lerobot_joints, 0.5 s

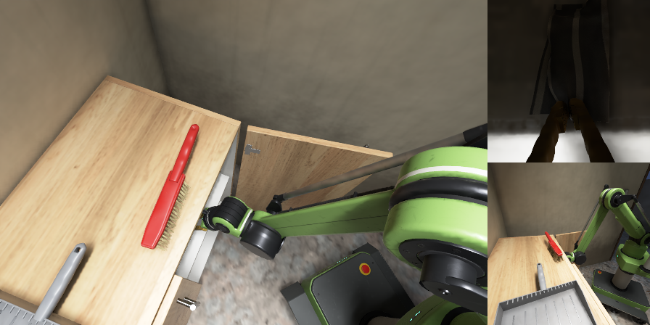R joints -36 57 161 10 60 -21, 657 505 477, 30 42 -86, 81 -59 0, 2. Torso joints 43. Camera 428 497 1384, 36 -26 -90, -43 -90 9
{"j1.pos": -36.5, "j2.pos": 57.2, "j3.pos": 160.9, "j4.pos": 10.0, "j5.pos": 60.0, "j6.pos": -20.5, "grip.pos": 2, "t1.pos": 42.7}

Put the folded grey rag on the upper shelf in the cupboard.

{"j1.pos": -36.8, "j2.pos": 56.1, "j3.pos": 161.5, "j4.pos": 10.6, "j5.pos": 57.7, "j6.pos": -20.5, "grip.pos": 3, "t1.pos": 42.8}
